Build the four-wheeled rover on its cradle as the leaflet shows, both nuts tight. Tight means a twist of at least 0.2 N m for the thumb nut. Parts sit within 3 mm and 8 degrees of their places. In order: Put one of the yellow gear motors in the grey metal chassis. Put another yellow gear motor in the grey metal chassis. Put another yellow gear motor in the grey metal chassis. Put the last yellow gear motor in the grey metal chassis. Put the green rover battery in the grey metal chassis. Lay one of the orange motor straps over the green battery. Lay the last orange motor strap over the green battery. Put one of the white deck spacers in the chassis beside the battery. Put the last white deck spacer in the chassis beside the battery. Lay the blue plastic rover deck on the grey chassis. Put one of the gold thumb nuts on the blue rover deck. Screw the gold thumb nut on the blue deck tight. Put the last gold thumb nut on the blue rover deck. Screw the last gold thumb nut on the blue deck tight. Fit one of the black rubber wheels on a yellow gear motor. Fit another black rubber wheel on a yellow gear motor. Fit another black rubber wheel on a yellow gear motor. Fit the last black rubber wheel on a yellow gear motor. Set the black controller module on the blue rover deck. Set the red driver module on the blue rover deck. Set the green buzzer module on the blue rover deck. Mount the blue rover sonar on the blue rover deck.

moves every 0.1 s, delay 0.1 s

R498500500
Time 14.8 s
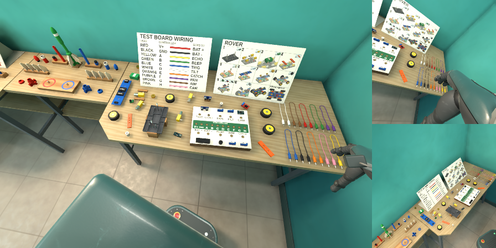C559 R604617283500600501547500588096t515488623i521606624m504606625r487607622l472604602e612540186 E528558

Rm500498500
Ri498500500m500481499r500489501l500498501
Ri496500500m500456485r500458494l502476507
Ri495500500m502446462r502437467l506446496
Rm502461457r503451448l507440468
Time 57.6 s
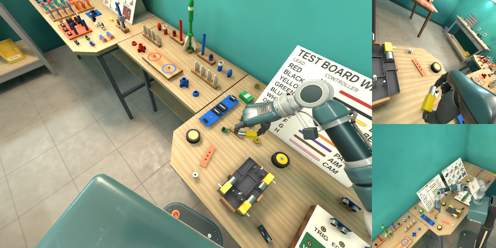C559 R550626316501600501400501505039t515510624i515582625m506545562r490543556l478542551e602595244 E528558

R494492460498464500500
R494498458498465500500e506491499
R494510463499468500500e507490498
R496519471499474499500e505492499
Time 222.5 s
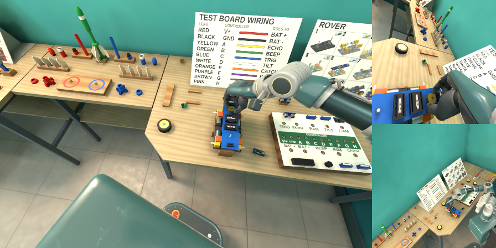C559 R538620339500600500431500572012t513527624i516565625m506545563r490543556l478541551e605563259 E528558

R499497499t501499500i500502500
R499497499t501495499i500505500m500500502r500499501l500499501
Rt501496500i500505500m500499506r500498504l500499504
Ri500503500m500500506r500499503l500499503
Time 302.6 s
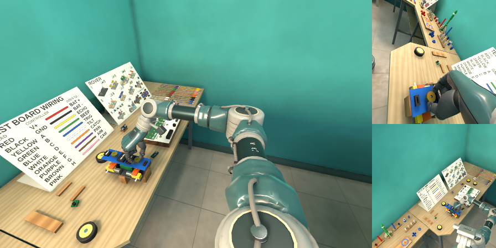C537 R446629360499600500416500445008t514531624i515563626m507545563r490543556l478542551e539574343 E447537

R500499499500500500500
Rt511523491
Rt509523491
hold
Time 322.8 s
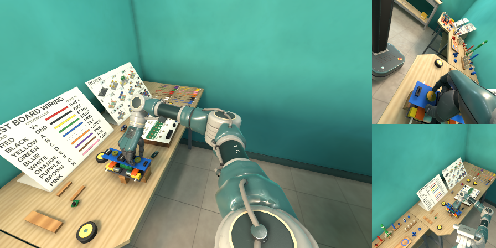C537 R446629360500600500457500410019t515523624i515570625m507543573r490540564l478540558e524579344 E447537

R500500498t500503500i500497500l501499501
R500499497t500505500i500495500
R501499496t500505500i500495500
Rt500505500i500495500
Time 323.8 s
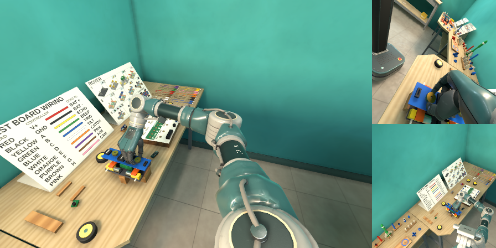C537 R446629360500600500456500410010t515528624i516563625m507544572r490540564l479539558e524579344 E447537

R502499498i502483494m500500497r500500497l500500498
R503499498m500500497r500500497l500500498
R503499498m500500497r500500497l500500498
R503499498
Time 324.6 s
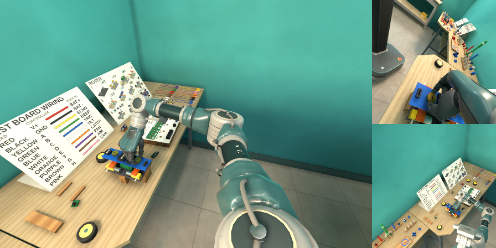C537 R447629359500600500456500410010t513529624i515563625m507544565r490541557l478540552e526578344 E447537

hold
hold
R503499498500495499500r499501499l500501499
R503499498500490499500
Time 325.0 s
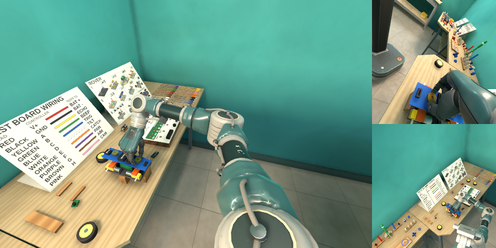C537 R448629359500600500457500410010t514529624i515564625m507545563r490542556l478541551e526578344 E447537

R503499499500488500500
R503499499500488500500
R502499499500490499500
R501499499500492499500
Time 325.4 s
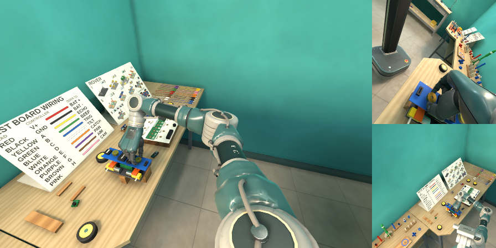C537 R448629360499600500472500404010t516529624i515564625m507545563r490542556l478542551e522579344 E447537

R500499499
R500499499
R500499499501501500500
R500499499501503500500e499497501
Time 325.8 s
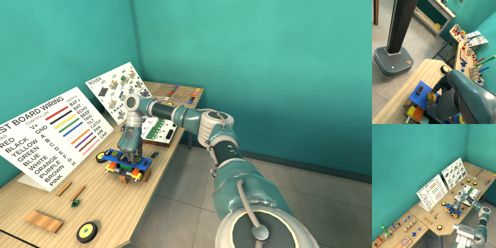C537 R447629360500600500477500403010t517529624i515564625m507545563r490542556l478542551e519579344 E447537

R500499498500505499500
R500499498500506500500
hold
hold
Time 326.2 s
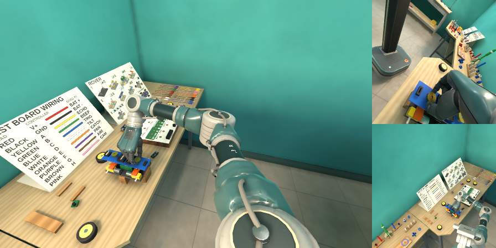C537 R446630360500600500470500405010t516529624i515564625m507545563r490542556l478542551e520578344 E447537

hold
Rt500509498i501491498
R500498498500497500500t499500500i500500501
R500495498500479500500t500499500i500501500
R500492498500463499500t500499500i500501500
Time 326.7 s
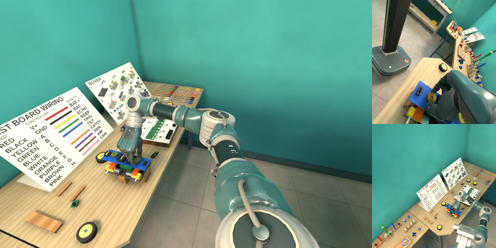C537 R446629360500600500474500403012t515528624i515565626m507545563r490542556l478542551e520579344 E447537

R500496499500472499500t500498500i500501499
R500503499500489500500t500498500i500502500
R502505499t500497500i500503500m500500501
Rm500499502r500499502l500499501
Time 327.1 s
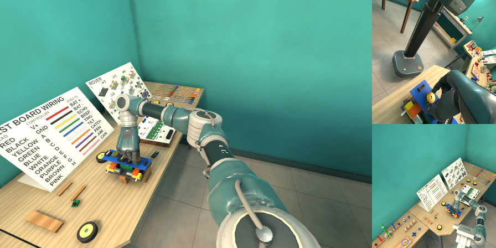C537 R447629360500600500507500400015t516526624i515567626m507545563r490542556l478542551e510578344 E447537

Rt500498500i500502500m500499505r500499504l500499503
Rm500499507r500499507l501498506
Rm499499507l501499503
Rm499500502r500499504l500500502
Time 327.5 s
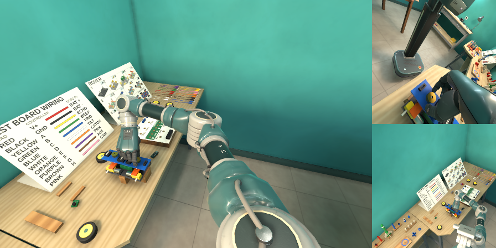C537 R446629360500600500507500400018t515524624i515570626m507543569r490541561l478540555e510579344 E447537

Rm500500502r500499503l500500502
Rm500500502r500500502
Rt500503500i500496500m500500503r500500502l501499503
Rt500508500i501491500
Rt500503499i501495499
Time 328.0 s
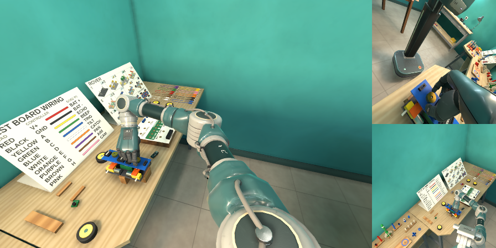C537 R446629360500600500507500400016t515525624i515568626m506543573r490540566l478539558e510579344 E447537

Rt501516496i502484495m500500499r500501498l501500499
Rt503529489i505471487m500500497r500500497l501500497
Rt504537483i506463481
Rm500500497r500500497l501500498
Rt504537482i507464481m500500497r500500497l500500498
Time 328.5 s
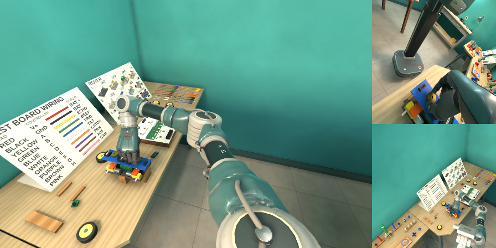C537 R446629360500600500507500400008t515530624i515564625m506543571r490540563l479539557e510579344 E447537

Rt505536483m500500497l500500498
R501499498501504500500m500500497r500500497l500500498
R501499498501508500500
R501499499500510500500m500500497r500501497l500501498
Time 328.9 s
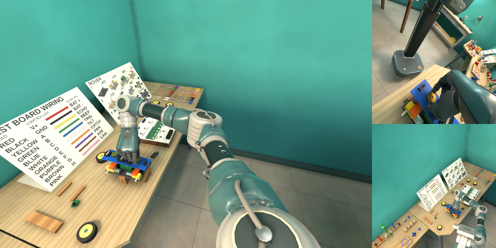C537 R446629360500600500504500400008t515530624i516564625m506543568r490540560l479539554e511579344 E447537

R500499499500510500500
R500499499500510500500e507498501
R500499499500510500500m500501498r500501499l500501499
R500499499500510500500
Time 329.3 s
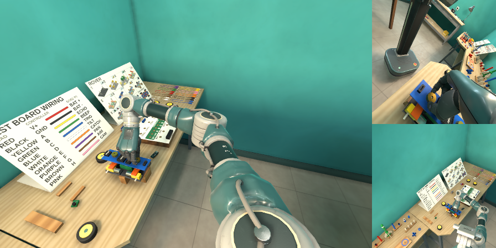C537 R446629360500600500490500401008t512531623i517564625m506543565r490541558l478540552e514579344 E447537

R500499499500510500500t510536482r500501499l500501499
R500499499501510500500
R500499499501510501500
R500499498500510501500t513536483r500501499
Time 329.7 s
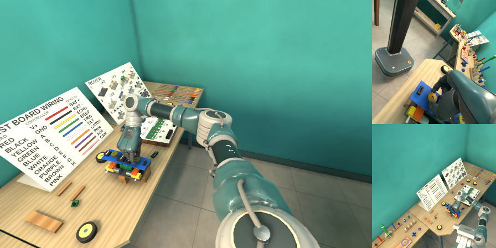C537 R446629360501600500475500403008t510531623i517564625m506544563r490542557l478542551e518578344 E447537

R501499498500510500500
R501499498500510500500
R502499498500510500500t513536482i506465482
R502499498
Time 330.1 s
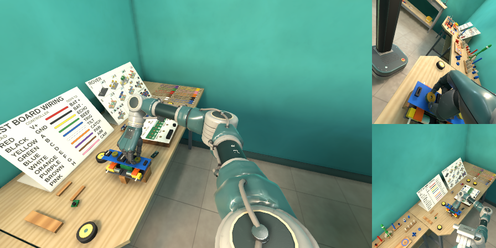C537 R446629360500600500461500408007t511531623i517562625m506544563r490542556l478542551e522579344 E447537

hold
Rt516537482m500501500
hold
R502499498501501500500
R502499498501503500500i507466483
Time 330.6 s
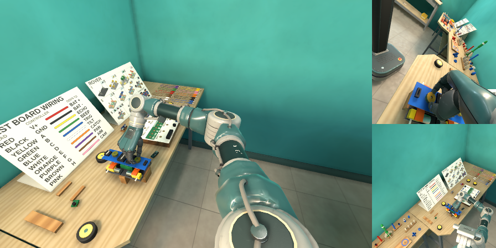C537 R446629360500600500457500410008t510531623i516562625m506545563r490542556l478542551e524579344 E447537

R503499498500505499500
R503499498500507499500
R503499497500509500500t517537481i507467483
R504499497500509500500
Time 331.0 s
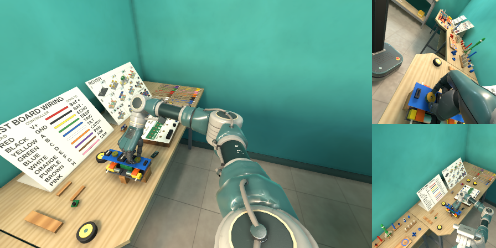C537 R446629360500600500451500413007t510531623i515562625m507545563r490542556l478542551e526578344 E447537

R504502497500509499500t504525487i504477487
Rt504523489i504478489
R503502498500502499500i504479489
Rt504518492i503481490
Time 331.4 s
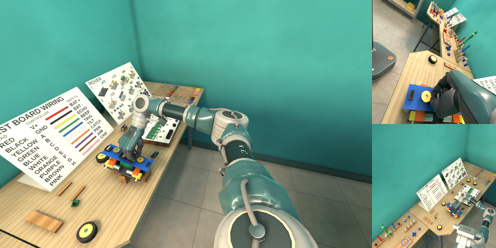C537 R446628360500600500442500419000t514544620i518550622m507545563r490542556l478542551e529578344 E447537

Rt504511496i502486494m500500499r499501500
Rt503506498i501491496
R504503497t502501500i499496498
Rt500499501i497498499
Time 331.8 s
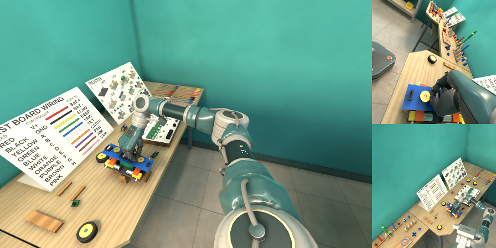C537 R446628360500600500441500419000t516544621i520551623m507545562r490543556l478542551e530578344 E447537

Rt502496502i499501501
Rt502494502i499503501m500500501
Rt502493502i499504501m500499503r500499501l501500501
Rt502492502i499505501m500499504r500499503l501499502
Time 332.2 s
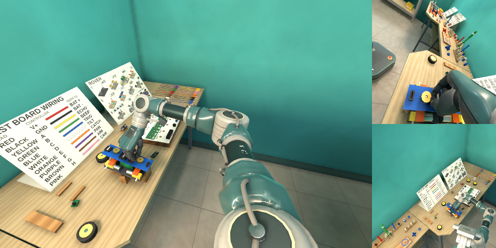C537 R446628360500600500441500419000t513543621i517552623m507545562r489543556l478542551e530578344 E447537

Ri499504501m500499504r500499503l501499503
Rt503496502i500501501
Rt504500501i500496499m500501500r500500499l501500500
Rt505502500i501494498m500501498l500501498
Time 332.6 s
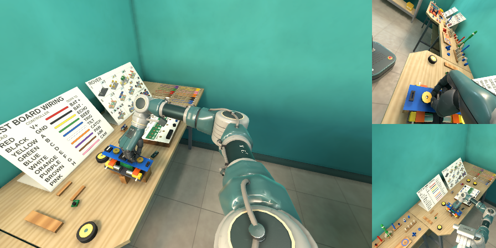C537 R446628360500600500441500419000t511543621i517554624m507544567r490542559l479541554e530578344 E447537

Rt505500500i501496498m500500497r500501498
Rt504498501i500497499m500500497r500501498
Rt504496502i500499500m500500499
Rt504497502m500500501r500499500
Rt504496502i500500501r500499501l501499501
Rt504495502i500501501m500500502r500499502l501499502
Rt504494502i500502501m500499503r500499503
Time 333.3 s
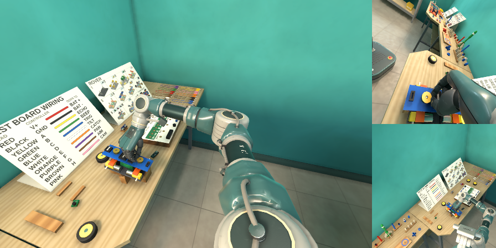C537 R446628360500600500441500419000t511543622i517554624m507545565r490542557l478541552e530578344 E447537

Rm500499503l500499503
Rt504493502m500499503r500499503
R503503499i499502500m500500503l500500502
R502503499i499502500m500500503r500500502l501500502
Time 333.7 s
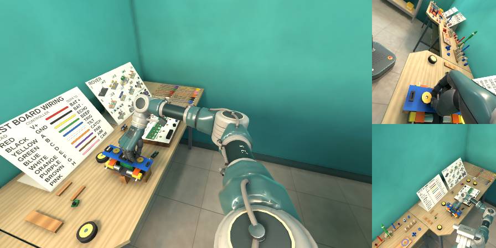C537 R446628360500600500441500419000t511542622i517555625m507543568r490541561l478540555e530578344 E447537

R501503499r500500502
R501503499i500502501m499500502l500500502
R501503499
R501502500t505494502r500500501
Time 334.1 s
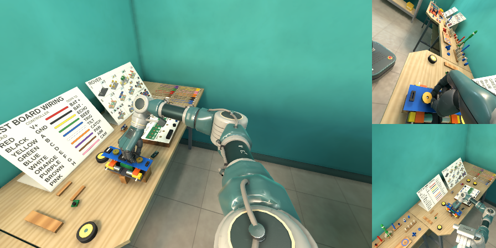C537 R446629360500600500441500419000t510541622i516556625m507543571r490541563l479540557e529578344 E447537

R501502500m500500501
R501502499t506496502
R501502498
R501502498t506499501
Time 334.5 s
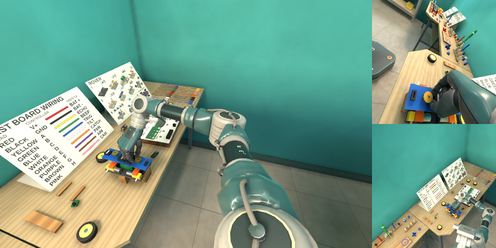C537 R445629361500600500441500419000t509537623i516558626m506543573r490541564l478540558e528579344 E447537

R501502498
R501502498
R501503499
R501503499r500500501
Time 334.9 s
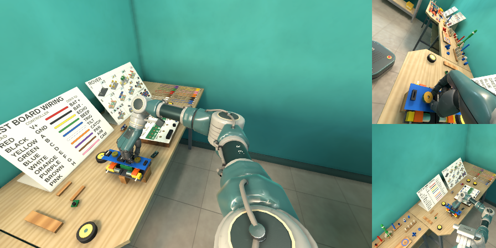C537 R444630361500600500441500419000t509536623i516558626m506543573r490541564l478540558e527579344 E447537

hold
R500502498
hold
R499501499
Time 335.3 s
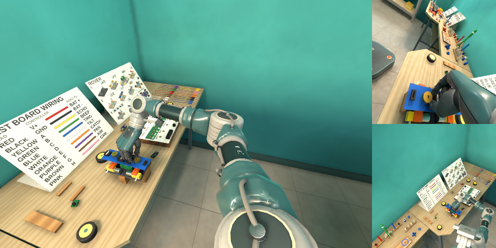C537 R443630361500600500441500419000t510536623i517557625m506543573r490541565l478540558e526579344 E447537

Re497496501
hold
hold
R500501498500499500500
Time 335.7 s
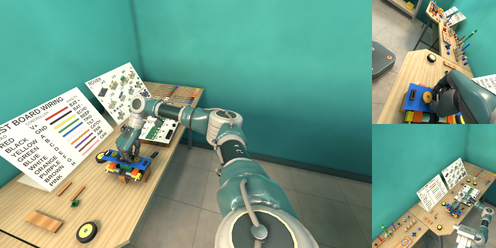C537 R443630361500600500441500419000t511536624i517556625m506543573r490541565l478540558e525578344 E447537

R500501498500494500500t504498501i499502500l501499501
R501501498500489500500t504493501i498508500m500500501
R501500498500486500500t504489501i499513501r500500501
R501500497500484500500t503488501i499514501m500500501
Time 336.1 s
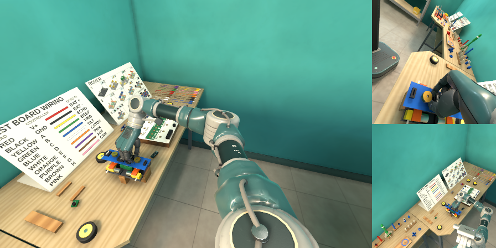C537 R443630361500600500450500413003t512533624i516559625m506543573r490541565l479539559e523578344 E447537

R501499497500485500500t502489500i499513500
R501498498501488500500t501492500i499508500
R502496499501492500500t500497500i499505500
R503493499500496500500t500501500i500499500
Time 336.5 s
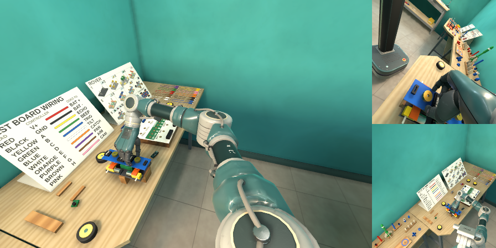C537 R443629361500600501468500405023t515520624i515574626m506543574r490540566l479539559e518579344 E447537

R505491498500498499500i500497500
R506490498
R504493498500500500500
hold
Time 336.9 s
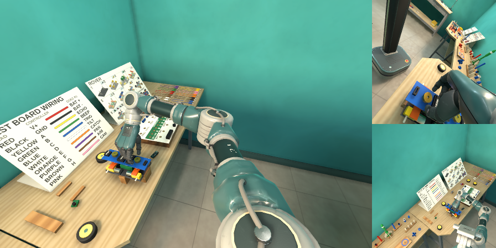C537 R445626361501600501471501404021t515522624i515572626m506543574r490540566l479539559e518577345 E447537

hold
R502495498500489500500
R503491497500479500500
R501493497500474500500
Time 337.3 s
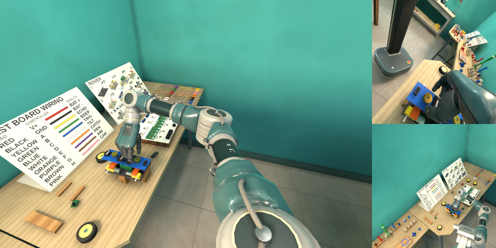C537 R446625360500600500481500402021t515522624i515572626m506543574r490540566l479539559e517577344 E447537

R501497498500475499500
R500499498500485499500
R500499498500495500500
hold
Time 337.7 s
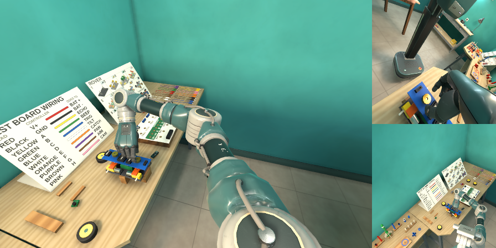C537 R446624360500600500509500400021t515522624i515572626m506543574r490540566l479539559e510576344 E447537

hold
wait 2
Rt500499500i500501500m500500501
Rt499492501i501510501m500501510
Rt499480502i502521502m499514535
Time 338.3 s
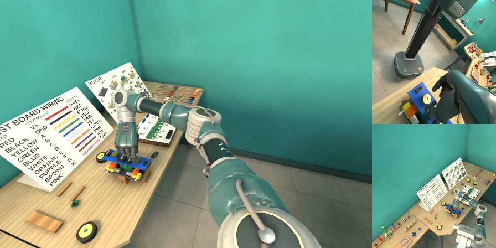C537 R446624360500600500509500400021t515522624i515572626m506543574r490540566l479539559e509576344 E447537

Rt500472500i505525500m498537547
Rt501475497i505520497m498557536
Ri506512497m501547515
Ri504507498m502527501
